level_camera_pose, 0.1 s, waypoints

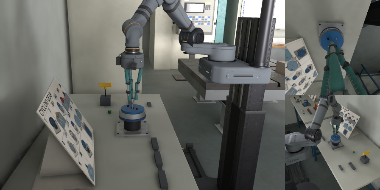R -41 370 1153, 0 100 0, 66 0 75, 22. Base. Camera 532, 0 30 95, 100 -2 0
R490592538500600500566500575022 B500500500

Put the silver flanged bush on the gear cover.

R490593538500600499566500575013
